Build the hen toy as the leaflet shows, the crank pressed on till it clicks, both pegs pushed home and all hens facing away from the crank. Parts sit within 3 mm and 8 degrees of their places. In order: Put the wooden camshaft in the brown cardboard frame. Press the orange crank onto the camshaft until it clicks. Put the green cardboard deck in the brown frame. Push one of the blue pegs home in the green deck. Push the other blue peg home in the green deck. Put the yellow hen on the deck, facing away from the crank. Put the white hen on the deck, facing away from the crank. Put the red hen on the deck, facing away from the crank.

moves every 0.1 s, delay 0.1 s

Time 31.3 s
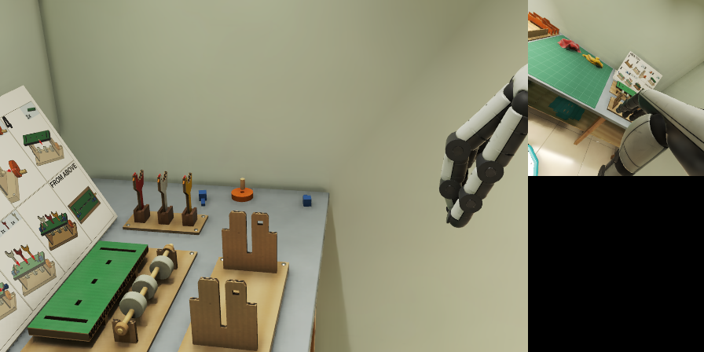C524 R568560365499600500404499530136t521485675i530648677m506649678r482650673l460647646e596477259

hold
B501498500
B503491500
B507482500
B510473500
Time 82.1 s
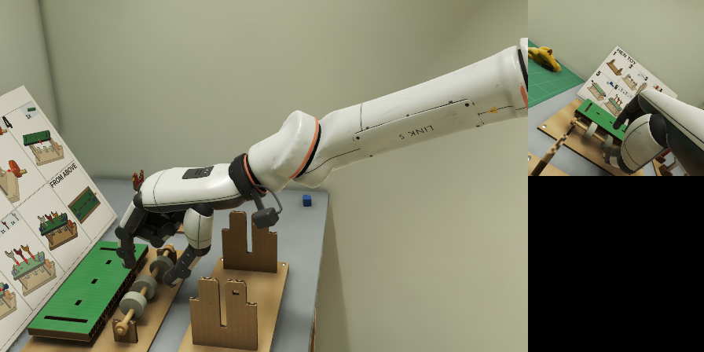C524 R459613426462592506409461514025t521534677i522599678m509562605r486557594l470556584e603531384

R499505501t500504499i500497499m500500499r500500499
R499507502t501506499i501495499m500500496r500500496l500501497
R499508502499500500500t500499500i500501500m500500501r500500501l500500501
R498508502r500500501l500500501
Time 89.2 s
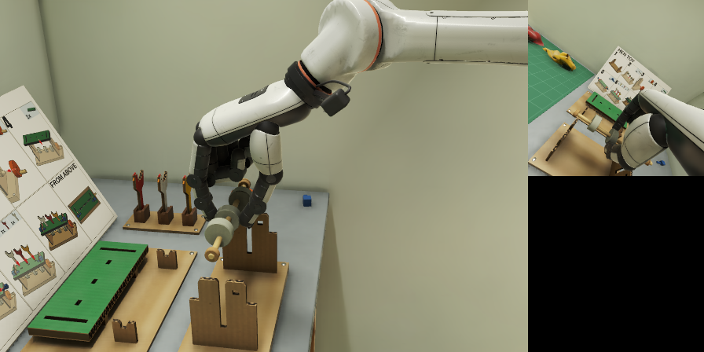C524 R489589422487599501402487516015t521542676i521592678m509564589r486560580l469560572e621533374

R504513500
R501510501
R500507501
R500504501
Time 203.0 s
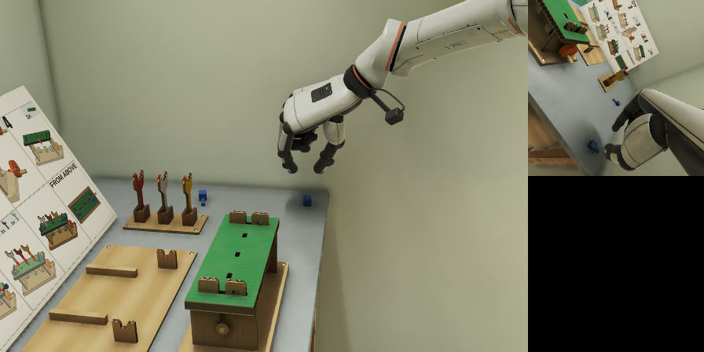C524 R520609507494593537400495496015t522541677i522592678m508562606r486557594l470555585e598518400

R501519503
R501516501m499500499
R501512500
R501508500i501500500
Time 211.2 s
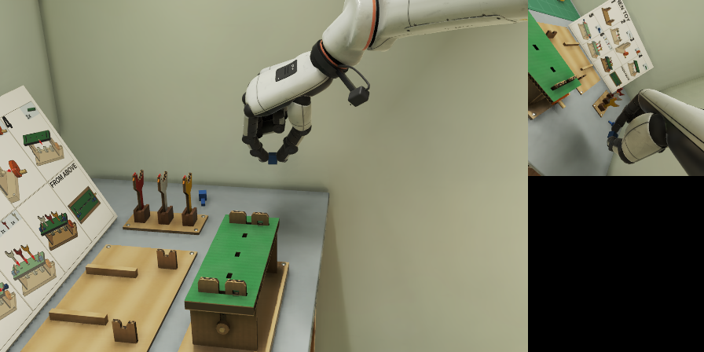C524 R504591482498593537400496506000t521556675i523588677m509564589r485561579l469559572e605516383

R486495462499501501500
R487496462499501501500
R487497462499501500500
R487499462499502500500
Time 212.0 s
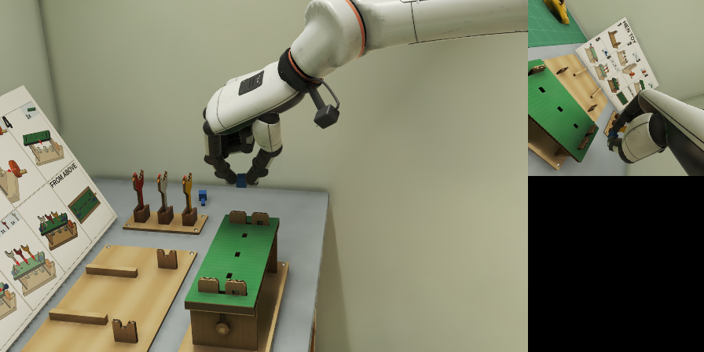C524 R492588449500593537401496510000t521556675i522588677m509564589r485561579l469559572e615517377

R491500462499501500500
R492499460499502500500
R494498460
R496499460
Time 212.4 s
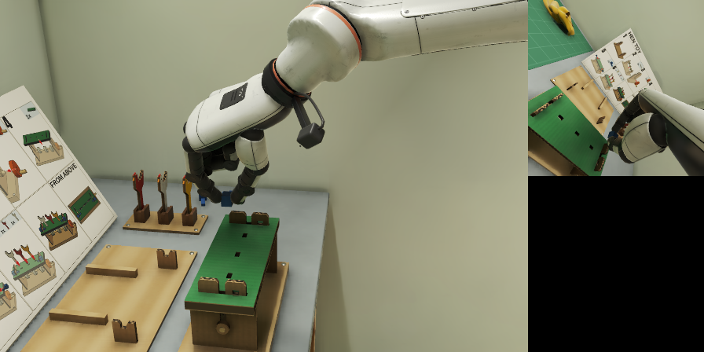C524 R488588433501593537401496513000t521556675i522588677m509564589r485561579l469559572e618517379

R499500461
R500500461
R502499460
R505499461t502514495i502485496
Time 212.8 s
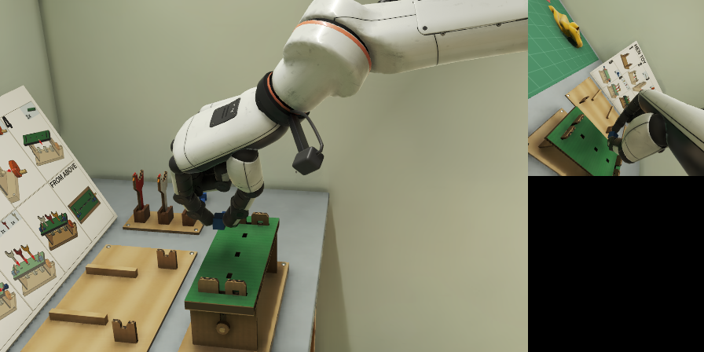C524 R487587415501593537401496514000t521556675i522588677m509564589r485561579l469559572e621518381

R505499462
R505500462
R505500462
R506501463
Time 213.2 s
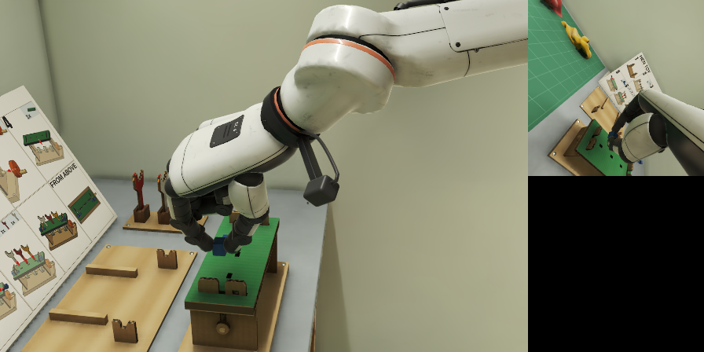C524 R488587398501593537401495513000t521556675i522588677m509564589r485561579l469559572e624518384

R506505470
R505511477
R503516490
R502518500
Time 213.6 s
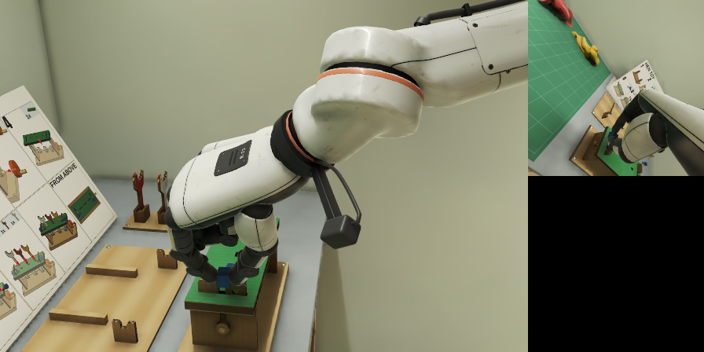C524 R491589384500593537401495513000t521556675i522588677m509564589r485561579l469559572e623518387

R501516505t501512496i502488496
R500513505t501506498i501493498m500501500
R500509503t501504499i501495499
R501506502
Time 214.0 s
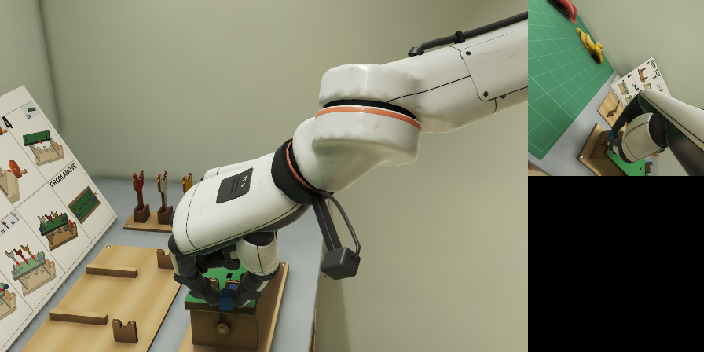C524 R491596385501593536401496513000t521556675i522588677m509564589r485561579l469559572e622518386

R501503502
R501501502
R501500501
hold
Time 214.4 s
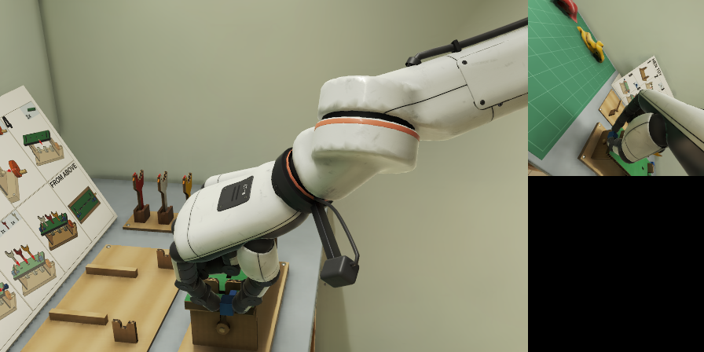C524 R491598386501593536401496513000t521555675i522589678m509564589r485561579l469559572e622518386

hold
hold
hold
R500500502
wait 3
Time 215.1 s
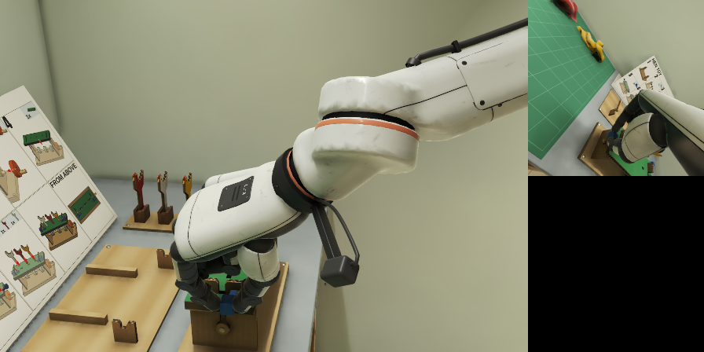C524 R491599386501593536401496513000t521555675i522589678m509564589r485561579l469559572e622518386

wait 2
R501501501
R501501501501501501500
R501501501
R501501501
R501501501
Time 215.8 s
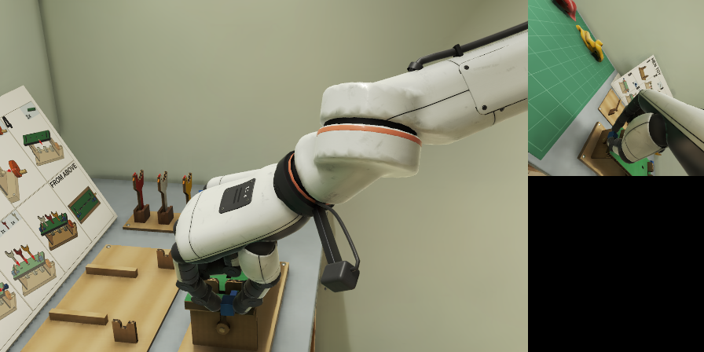C524 R491599386501593537401495514000t521555675i522589678m509564589r485561579l469559572e622518386

R501501501
hold
hold
R500500501500500501500
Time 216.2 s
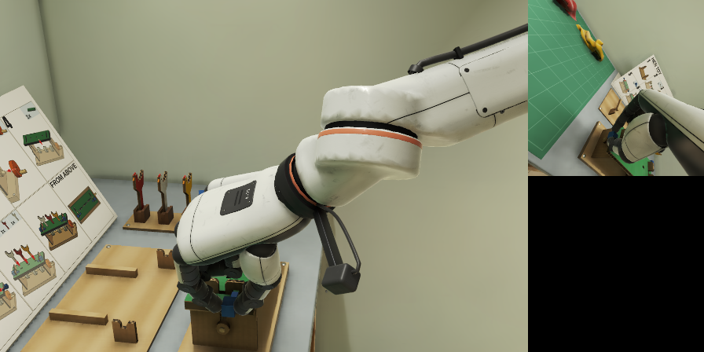C524 R491600386501593537401495514000t521555675i522589678m509564589r485561579l469559572e622518386

hold
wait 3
R501500501
hold
R501500502
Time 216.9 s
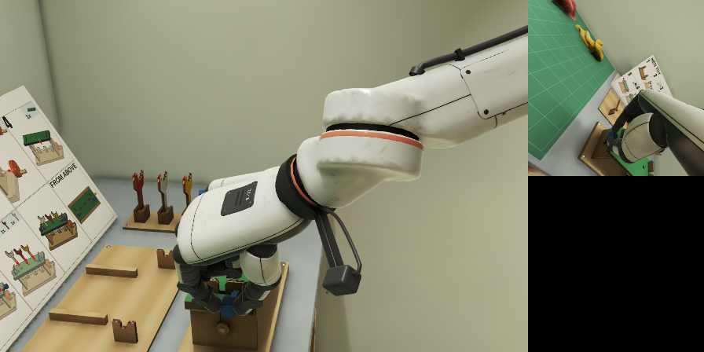C524 R491600386500593537401494514000t521555675i522589678m509564589r485561579l469559572e623518386

R501499502
R501499502
R501499502
R501500503
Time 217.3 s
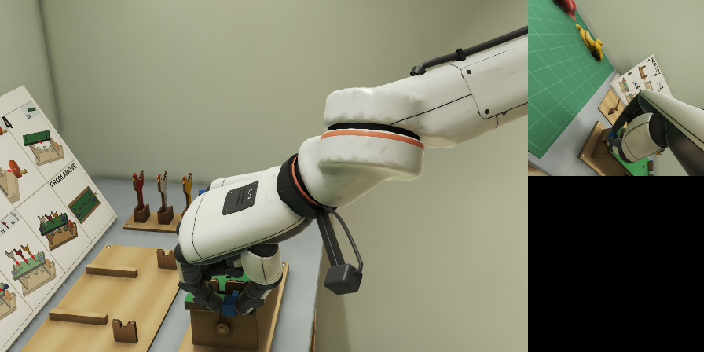C524 R492600387500593537401494514000t521555675i522589678m509564589r485561579l469559572e623518386

R501500503
R500499503
R500499502
hold
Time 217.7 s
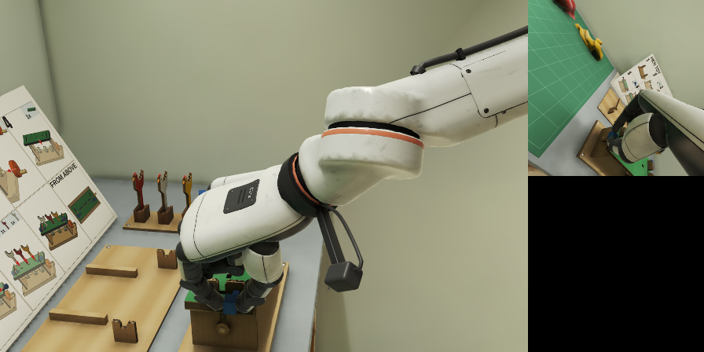C524 R492600388500593537401494514000t521555675i522589678m509564589r485561579l469559572e623518386

R501500501
hold
R500499501
hold
R500500501
hold
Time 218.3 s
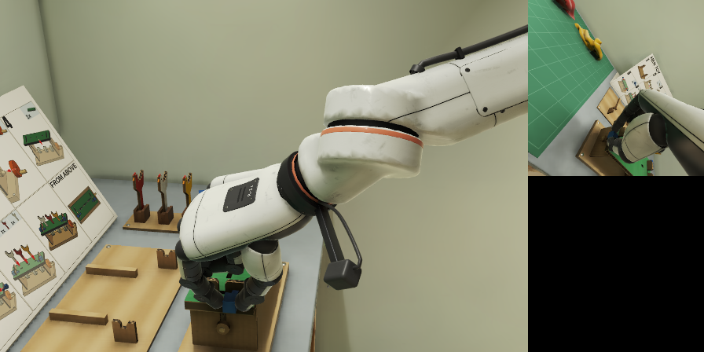C524 R492600388500593537401494514000t521555675i522589678m509564589r485561579l469559572e623518386

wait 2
R501499501
R501499502
R501499502
R501499502
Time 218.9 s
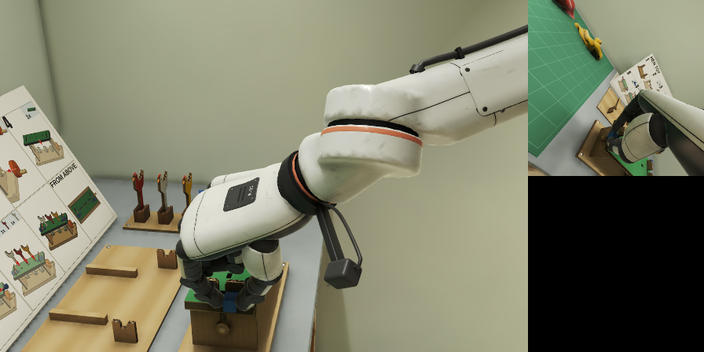C524 R492600389500593537401494514000t521555675i522589678m509564589r485561579l469559572e624518386

R501499503
R501500504
R501500504
R501500504
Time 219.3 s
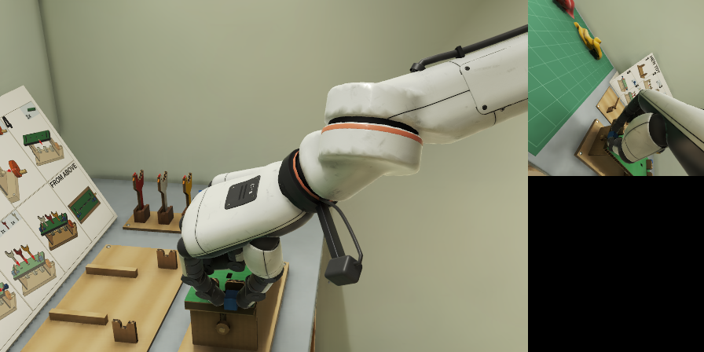C524 R492600390500593537401494514000t521555675i522589678m509564589r485561579l469559572e624518386

R501500504
R501500504
R501499503
R501499503
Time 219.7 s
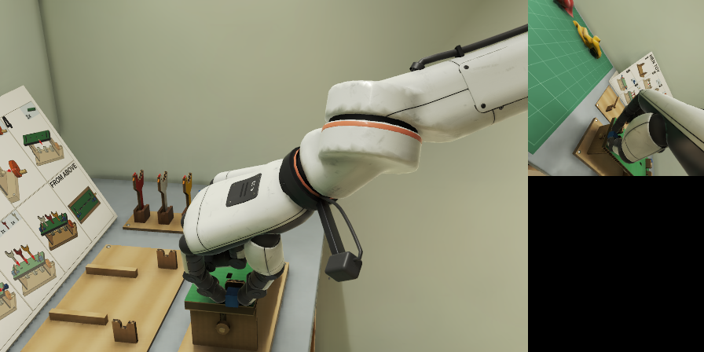C524 R492600391500593537401494514000t521555675i522589678m509564589r485561579l469559572e625518386

R501500503
R501500503
hold
R501499502
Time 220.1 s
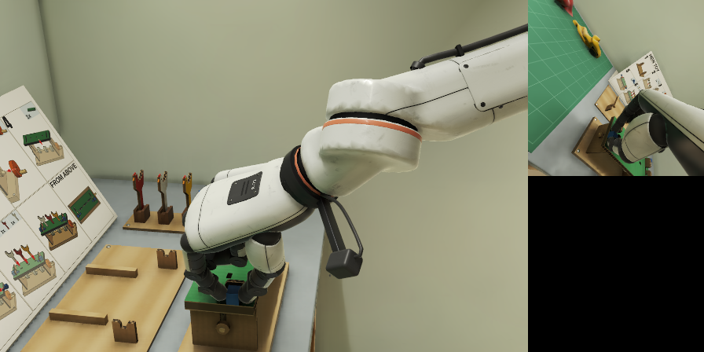C524 R492600392500593537401494514000t521555675i522589678m509564589r485561579l469559572e625518386

hold
hold
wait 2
R501500501
hold
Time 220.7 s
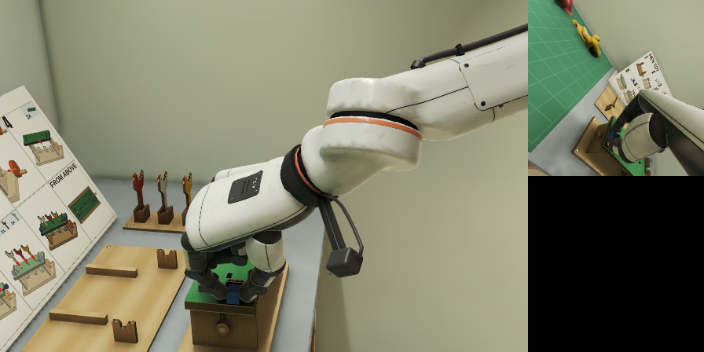C524 R493600393500593537401494514000t521556675i522589678m509564589r485561579l469559572e625518386

hold
R500499502
hold
R501499502
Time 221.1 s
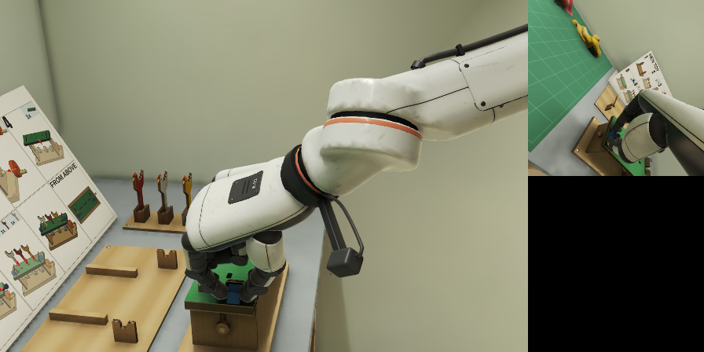C524 R493600393500593537401494514000t521556675i522589678m509564589r485561579l469559572e626518386

R501499502
R501499502
R501499502t500507498i500493498
R501500502t500509498i501491498
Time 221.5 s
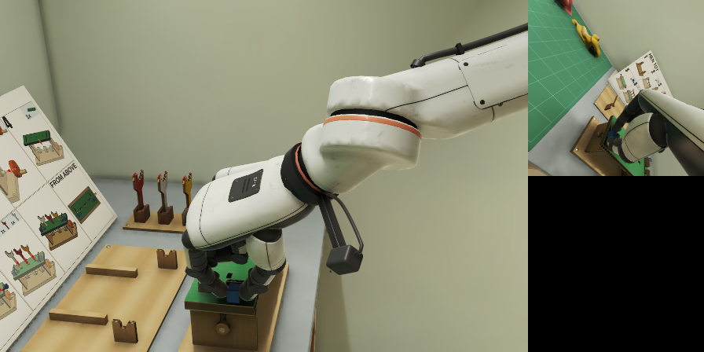C524 R493600394500593537401494514000t521556675i522589678m509564589r485561579l469559572e626519385

R501500502t500510497i501489497
Rt500512496i502488497
Rt500513495i502486496
R501500502t500515494i502484495
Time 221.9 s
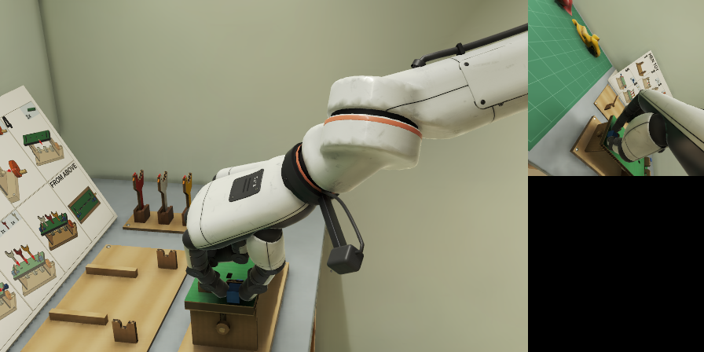C524 R493600394500593537401494514000t522557675i522589678m509564589r485561579l469559572e626519385

hold
Ri502483495
Ri503483495
hold
hold
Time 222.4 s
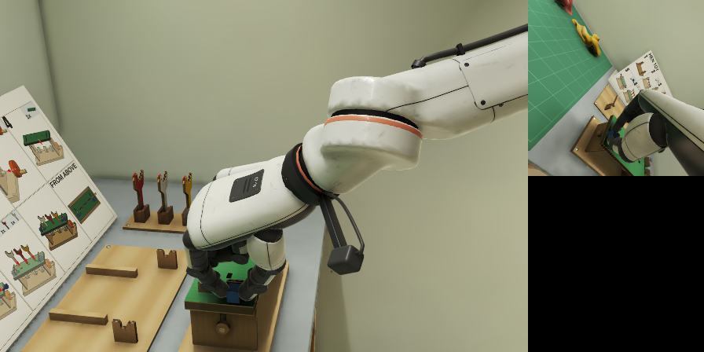C524 R493600394500593537401494514000t522557675i522589678m509564589r485561579l469559572e626519385

R500500503
hold
R501499503
R501500504
hold
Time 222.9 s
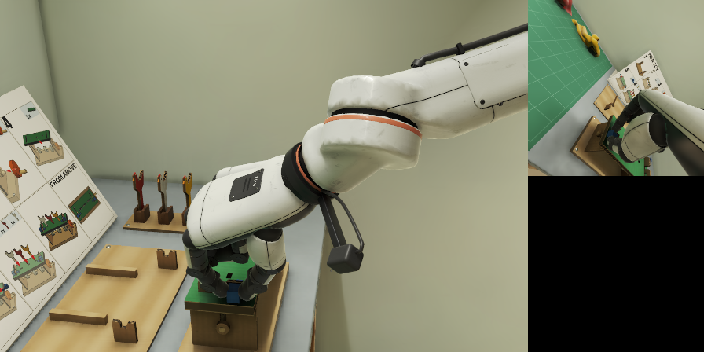C524 R493600394500593537401494514000t522557675i523588678m509564589r485561579l469559572e626519385

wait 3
R500500503
R500500502
hold
R501500501
hold
R500500500
hold
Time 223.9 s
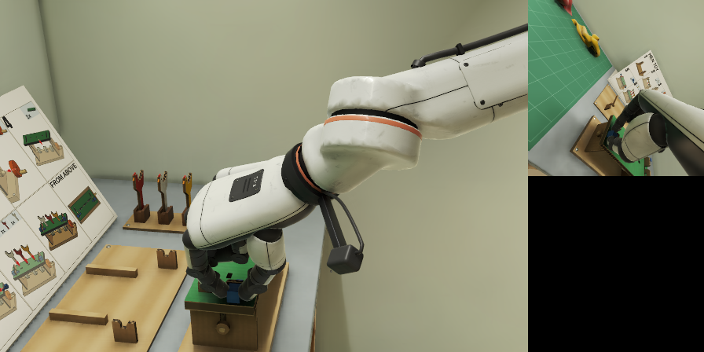C524 R493600394500593537401494514000t522557675i523588678m509564589r485561579l469559572e626519385

R500500500
Rt498509497i501489497
R500500499t498505499i501494499
hold
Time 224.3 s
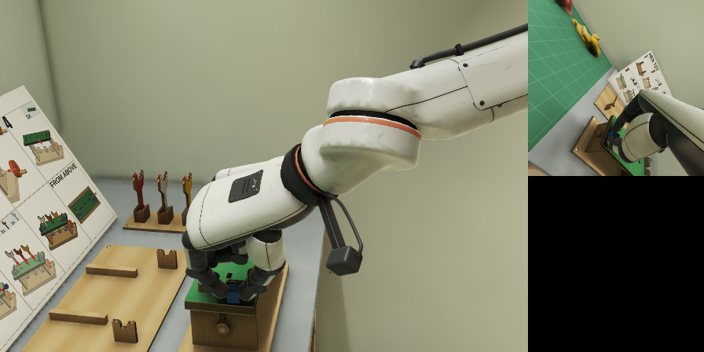C524 R493600394500593537401494514000t521557675i523588678m509564589r485561579l469559572e626518385

hold
hold
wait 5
R500501501
hold
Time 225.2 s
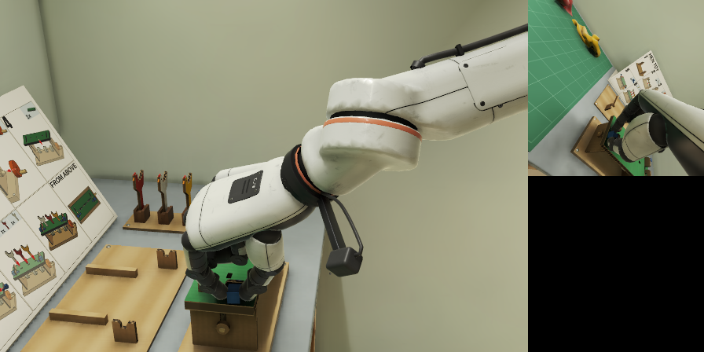C524 R493600393500593537401494514000t520556676i523589678m509564589r485561579l469559572e626518385

R501501502t501507498i500493498
Rt502509497i501491497
R501501502t502511496i501489496
R501501503t502513495i502487496
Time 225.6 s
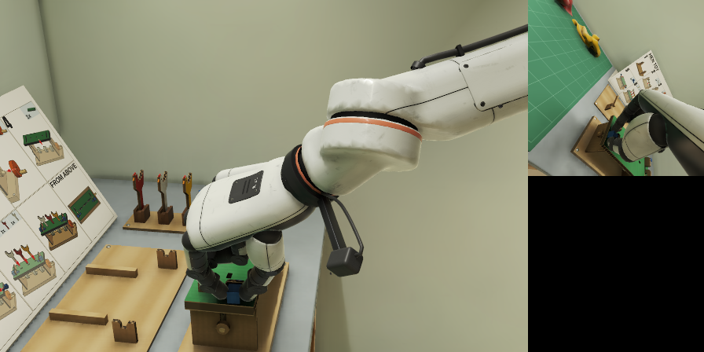C524 R493600393500593537401494514000t520556676i522588678m509564589r485561579l469559572e626518385

Rt502514495i502486496
R500500502t501515494i502483495
hold
hold
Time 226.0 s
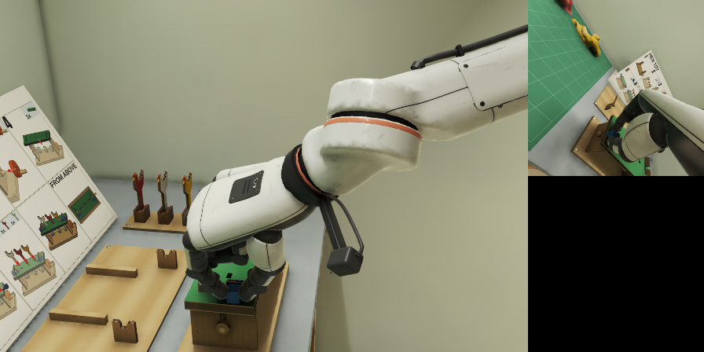C524 R493600394500593537401494514000t521557675i523588678m509564589r485561579l469559572e626518385

Rt501515495i502484495
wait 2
Rt500508498i501492498
Rt500500499i500499500
Rt500499500i500501500
Rt500498500i500502500
Rt500498500i500502500
